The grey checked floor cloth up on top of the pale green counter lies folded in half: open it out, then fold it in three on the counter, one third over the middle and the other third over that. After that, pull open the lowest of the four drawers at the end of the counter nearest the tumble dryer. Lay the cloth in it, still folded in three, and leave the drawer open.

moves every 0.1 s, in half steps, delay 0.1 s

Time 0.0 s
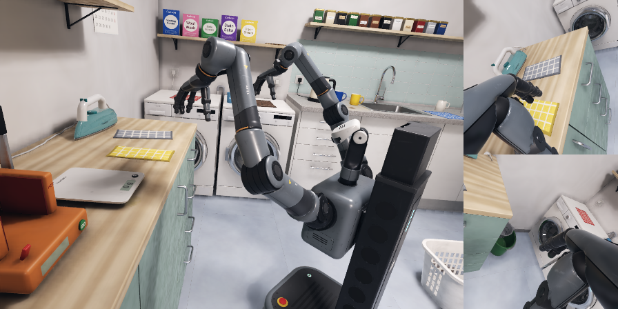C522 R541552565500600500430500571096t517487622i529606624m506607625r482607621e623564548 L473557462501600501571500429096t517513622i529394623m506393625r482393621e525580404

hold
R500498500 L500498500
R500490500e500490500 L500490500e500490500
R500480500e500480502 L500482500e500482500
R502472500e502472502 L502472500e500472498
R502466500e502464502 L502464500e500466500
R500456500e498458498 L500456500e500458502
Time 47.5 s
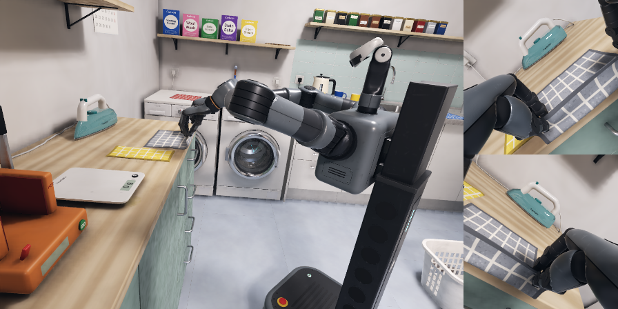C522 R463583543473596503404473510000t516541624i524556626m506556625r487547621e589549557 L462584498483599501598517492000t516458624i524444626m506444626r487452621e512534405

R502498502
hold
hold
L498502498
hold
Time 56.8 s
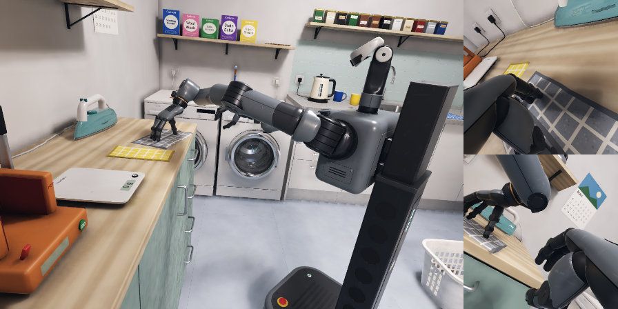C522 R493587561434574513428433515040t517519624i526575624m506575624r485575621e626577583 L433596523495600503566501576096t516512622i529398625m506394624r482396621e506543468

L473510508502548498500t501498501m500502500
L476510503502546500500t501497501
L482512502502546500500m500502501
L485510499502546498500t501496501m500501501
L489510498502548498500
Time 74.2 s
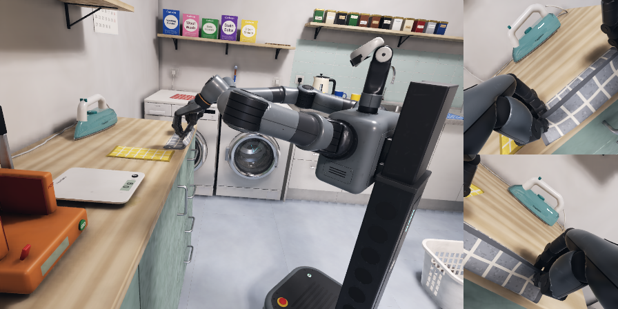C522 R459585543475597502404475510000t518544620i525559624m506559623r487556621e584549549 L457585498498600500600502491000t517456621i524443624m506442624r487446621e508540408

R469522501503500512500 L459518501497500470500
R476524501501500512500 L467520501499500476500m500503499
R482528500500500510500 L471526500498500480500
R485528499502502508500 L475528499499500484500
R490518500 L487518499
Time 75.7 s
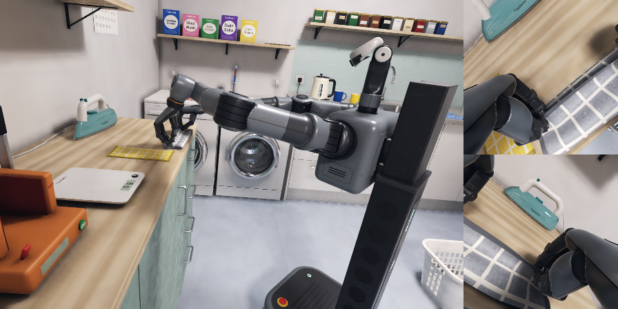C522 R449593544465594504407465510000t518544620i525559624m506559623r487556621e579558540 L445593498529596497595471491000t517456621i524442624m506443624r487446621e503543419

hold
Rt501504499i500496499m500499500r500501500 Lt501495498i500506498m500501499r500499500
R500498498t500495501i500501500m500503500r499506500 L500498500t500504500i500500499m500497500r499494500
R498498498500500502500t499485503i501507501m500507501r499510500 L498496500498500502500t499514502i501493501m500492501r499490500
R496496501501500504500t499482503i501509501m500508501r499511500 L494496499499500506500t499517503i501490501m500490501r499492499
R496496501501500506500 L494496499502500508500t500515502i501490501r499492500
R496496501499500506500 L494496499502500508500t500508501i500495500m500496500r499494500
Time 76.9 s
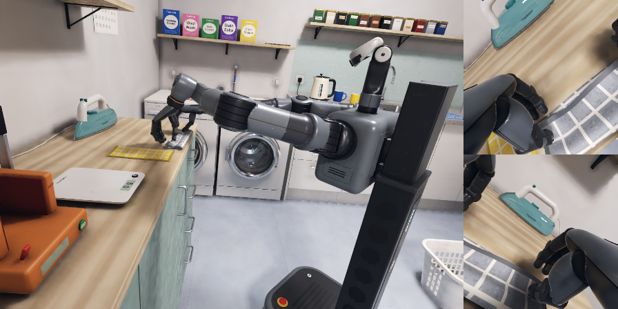C522 R447592543458591504410458509025t516526624i525568625m506567625r486568621e579559540 L442591498520598497597479491025t517474623i525432624m506432624r486432621e503543418

R500500500500500502500
hold
hold
R504478501501500504500t500498500i500502500m500502500r500502500e508482519 L500490502500502502500t500503500i500497500m500497500r500497500
R513458503502500508500t500493500i501507500m500508500r499507500 L500482502501504506500t500508500i501492500m500492500r499491500
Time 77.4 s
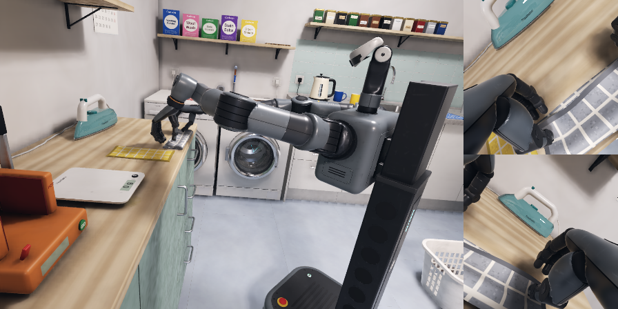C522 R446591543456590504411456509025t516526624i525568625m506567625r486568621e579559541 L442591498520598497597480491025t517474623i525432624m506432624r486432621e503543418

R531458512501502512500m500507500 L500478502502504508500t500514500i501487500m500487500r499486500
R551468519501502514500 L503478503502506508500t500517500i502483500m500485500r499485500
R574480531501502514500 L501480506502510508500t500519500i502482500m500483500r498483500
R591490540501504514500 L502484508504514507500t500518500i502482500m500481500r499484500
R595502543501506514500 L506488511503520505500t500514500i501489500r499487500
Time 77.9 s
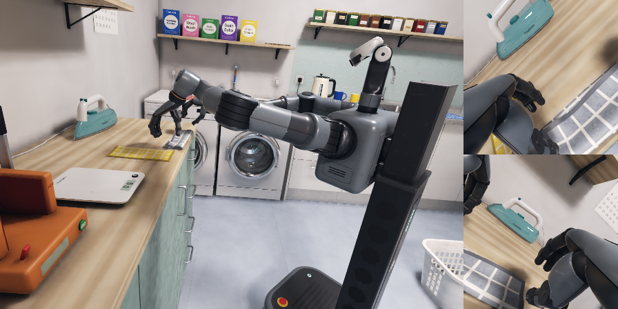C522 R459582548446584507417446510039t516520624i526575625m506574625r485575621e591557561 L442586499513599498598487484066t517495624i527411625m506412625r484412621e504542416

R593516543500506510500e587538571 L508492510503524505500i501493500m500491500r499492500
R590530546499506506500e589534558 L507494513506526507500
R586538549499506504500e588534548 L507494513508526507500m500499500
R586542549500506502500 L507496513505526505500
R581536544500506502500 L507494513505524505500
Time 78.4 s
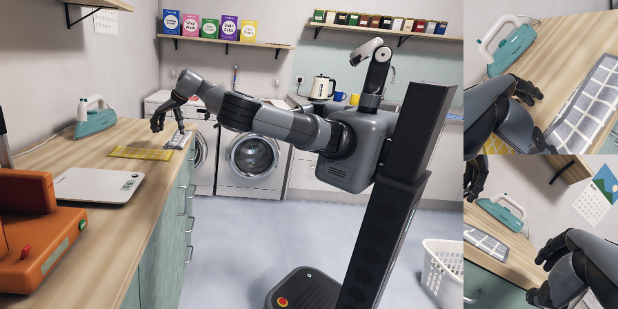C522 R484588561440579511422439514039t516519624i526575625m506574625r485575621e615567580 L444584503507600500592494461088t517506624i528401625m506401625r483401621e505542413

R551524528 L504496507503514503500
R517510511
hold
hold
L502500500
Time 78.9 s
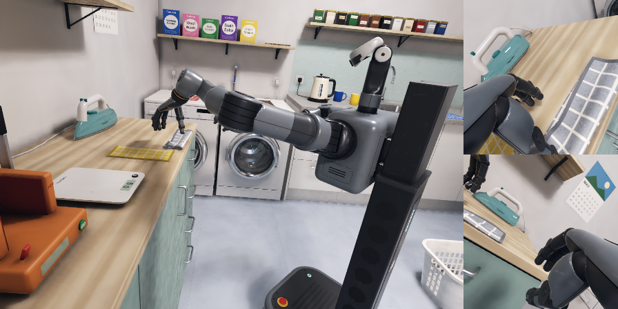C522 R493592565440579512423438516039t516519624i526575625m506574625r485575621e626572584 L444583504505600501588496453088t517506624i528401625m506401625r483401621e506542411

hold
R502500502
R500500502
R500500502
L500500500
hold
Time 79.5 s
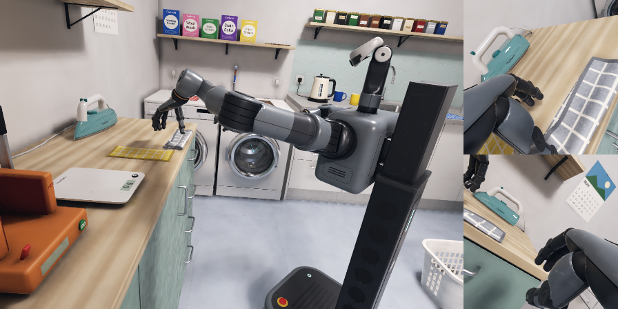C522 R493592566440579512423438516039t516519624i526575625m506574625r485575621e626572584 L444583504505600501588496453088t517506624i528401625m506401625r483401621e506542411

hold
hold
Le498514498
Le494528499
L500500500e492536500
Le492540500
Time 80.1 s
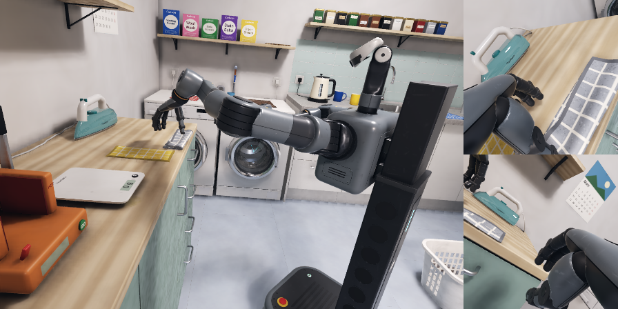C522 R493592566440579512423438516039t516519624i526575625m506574625r485575621e626572584 L444583504505600501588496453088t517506624i528401625m506401625r483401621e505545411

Le492540502
Le493542504
Le492548508
L500500502500500502500e492554510
Re500500500 Le493556514
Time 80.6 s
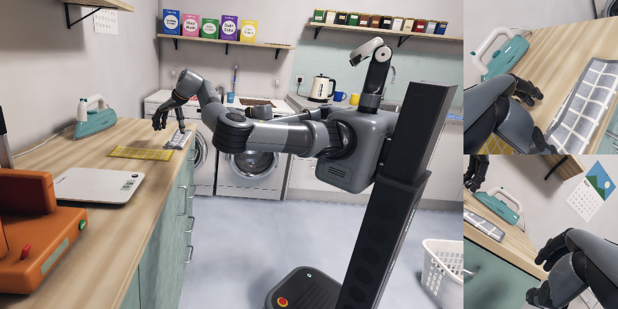C522 R493592566440579512423438516039t516519624i526575625m506574625r485575621e626572584 L444583504505600501588496453088t517506624i528401625m506401625r483401621e503556412

L500498500e494560520
Le495562526
Le497566533
L500498502e500566539
Le502566547
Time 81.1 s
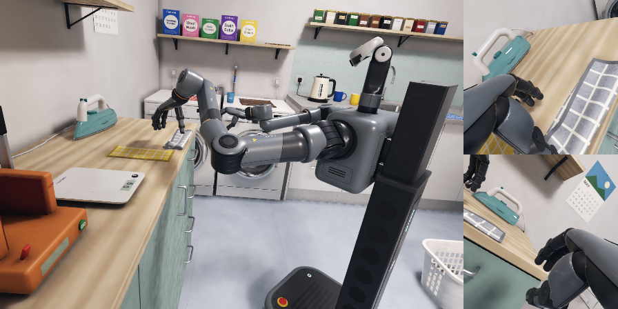C522 R493592566440579512423438516039t516519624i526575625m506574625r485575621e626572584 L444583504504600501588497453088t517506624i528401625m506401625r483401621e501573418

Le505562552
L500500500e510560555
L500498500e513554559
Le516548562
L500496502500500502500e518542566
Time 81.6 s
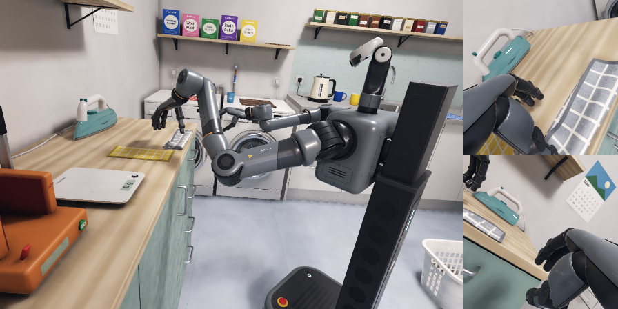C522 R493592566440579512423439516039t516519624i526575625m506574625r485575621e626572584 L444583504505600501588496453088t517506624i528401625m506401625r483401621e503590432

Le521536567
L500498500e521530569
L498498500e524522571
Le526516570
L500496502e528510570
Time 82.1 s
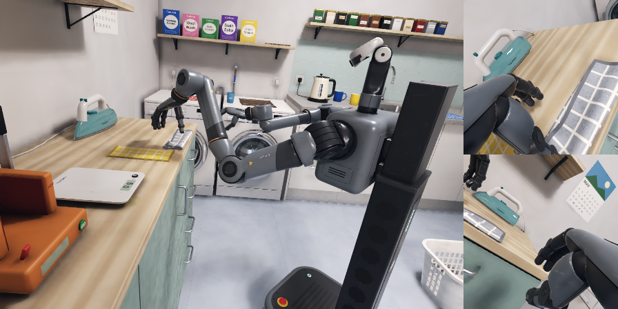C522 R493592566440579512423438516039t516519624i526575625m506574625r485575621e626572584 L444584504505600502588497453088t517506624i528401625m506401625r483401621e509599451

Le527504568
R500510490 L520492496502496510500t500494500i499506500m500506500r500505500e532520544
R498528474500498498500 L548486487505488523500t500488500i499512500m500511500r501511500e541548509
R500540461 L566480483509484533500i499512500m500512500r501511500
R499544459500496498500 L572478482512484534500t500496500i500499500m500501500r501506500
